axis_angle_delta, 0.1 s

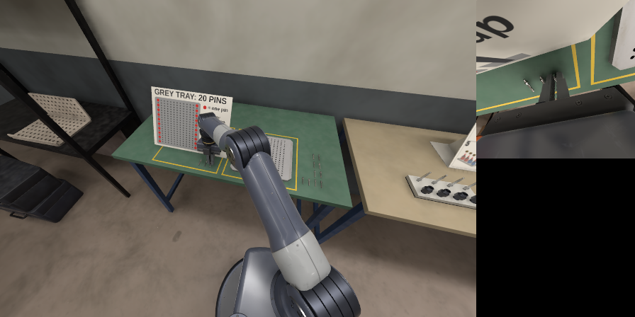R 490 434 16, -18 0 -98, 1 -100 0, 7. Base. Camera 16 174 664, 62 16 -77, 25 -97 0

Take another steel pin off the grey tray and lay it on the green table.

position: 0.0 0.1 0.0; gripper: 2.2
base: 0.0 0.0 0.0
